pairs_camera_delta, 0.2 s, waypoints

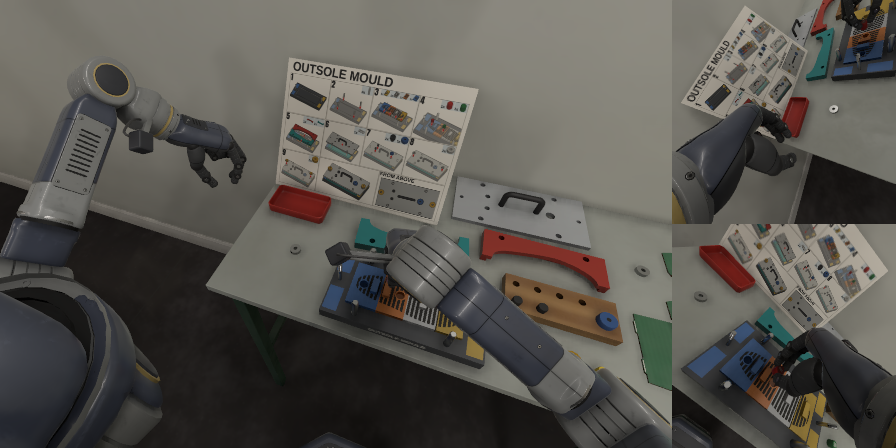R 101 90 589, 0 64 77, 15 -76 63, 8, tips 15 34 125, 24 57 126, 7 57 125, -10 43 56, -22 41 51. L -221 -90 651, 0 64 77, -91 33 -27, 24, tips 15 -27 125, 23 -66 125, 7 -66 125, -10 -40 66, -21 -39 59. Base. Camera 606, 0 -64 -77

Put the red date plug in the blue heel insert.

R: position x=-35 y=+1 z=+21 rotation rx=+0.2 ry=+1.8 rz=+2.4 grip=-8 thumb thumb_x=+1 thumb_y=+9 thumb_z=-2 index index_x=-1 index_y=-5 index_z=-2 middle middle_x=+0 middle_y=-3 middle_z=-2 ring ring_x=+0 ring_y=-1 ring_z=+0 little little_x=+0 little_y=+0 little_z=+0 | L: position x=+0 y=+0 z=+0 grip=+1 thumb thumb_x=+0 thumb_y=+1 thumb_z=+0 middle middle_x=+0 middle_y=+0 middle_z=+0 ring ring_x=+0 ring_y=+0 ring_z=+0 little little_x=+0 little_y=+0 little_z=-1 | base forward=+0 left=+0 turn_left=+0.0
